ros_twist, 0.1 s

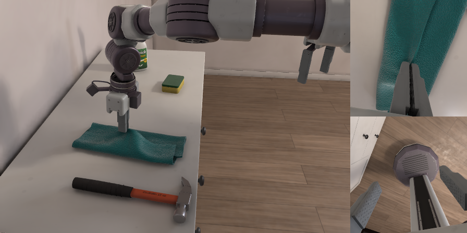R 309 14 1011, 0 0 -100, 0 -100 0, 104. L 574 486 872, 6 4 -100, 57 -82 0, 2. Camera -102 860 1394, 65 -54 -53, -64 -77 1

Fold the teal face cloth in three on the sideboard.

right_twist: {linear: {x: 0.000, y: 0.000, z: 0.000}, angular: {x: 0.00, y: 0.00, z: 0.00}}
right_gripper: {position: 0.104}
left_twist: {linear: {x: 0.075, y: -0.106, z: -0.055}, angular: {x: 0.00, y: 0.00, z: 0.00}}
left_gripper: {position: 0.000}
